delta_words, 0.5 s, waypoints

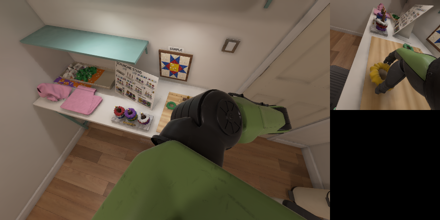R 205 805 268, -14 97 -18, -79 0 61, 80, tips 15 -3 125, 24 92 125, 6 94 125, -10 42 56. Base. Head -58 60. Camera 1611, 0 87 50, 100 0 0

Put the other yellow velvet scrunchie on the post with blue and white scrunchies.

R left 20 up 16 away 12 tipnear 1 ccw 2 close 15t500510501i500496501m500494500r500500499 B500500500
